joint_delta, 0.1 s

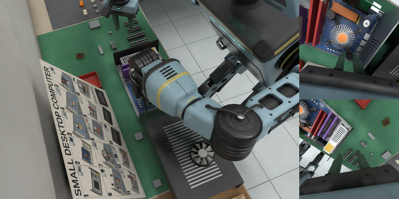R joints 150 63 -102 127 107 -93 18, 401 -278 957, 0 0 -100, 70 -71 -1, 43. L joints 132 11 -100 98 98 -81 88, 462 -12 860, 0 0 -100, -5 100 0, 23. Torso joints 333. Base. Camera 668 400 1641, -24 -45 -86, -87 50 -2

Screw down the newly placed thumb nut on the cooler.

R497500498501498502500500 L503498492498504507798500 T501
